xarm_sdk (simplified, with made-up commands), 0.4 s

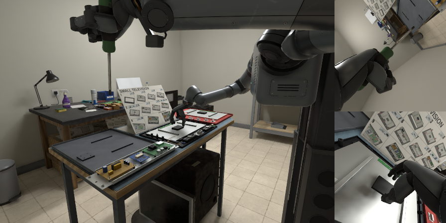R 517 -258 51, -1 -2 -100, 95 -30 0, 59, tips 17 8 124, 27 84 125, 6 84 125, -13 41 60. L 513 493 453, 88 45 -12, -44 89 13, 0, tips 23 -35 94, 25 -44 66, 6 -38 66, -13 -38 60. Base. Camera 202 795 370, 34 -92 -22, -94 -34 -1
right.set_servo_cartesian([517.3, -258.2, 51.0, -179.8, 1.5, 72.6])
right.set_gripper_position(523)
right.move_thumb(16.7, 8.3, 123.9)
right.move_index(26.9, 83.9, 124.9)
right.move_middle(5.6, 84.0, 125.2)
right.move_ring(-13.3, 41.3, 59.6)
left.set_servo_cartesian([513.4, 492.6, 453.2, 133.5, 79.6, 160.2])
left.set_gripper_position(0)
left.move_thumb(22.9, -35.3, 93.6)
left.move_index(24.9, -44.3, 65.9)
left.move_middle(5.6, -38.2, 65.5)
left.move_ring(-13.0, -37.9, 59.5)
base.move(0.0, 0.0, 0.0)

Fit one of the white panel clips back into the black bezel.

right.set_servo_cartesian([514.9, -304.2, 69.6, -180.1, 0.3, 69.7])
right.set_gripper_position(577)
right.move_thumb(16.6, 6.4, 123.8)
right.move_index(27.6, 87.1, 124.9)
right.move_middle(5.6, 88.0, 125.1)
right.move_ring(-13.1, 39.9, 66.7)
left.set_servo_cartesian([513.6, 492.4, 453.3, 133.8, 79.5, 160.5])
left.move_thumb(22.7, -36.1, 93.7)
left.move_index(24.8, -45.1, 63.9)
left.move_middle(5.6, -37.4, 59.6)
left.move_ring(-13.3, -37.8, 59.5)
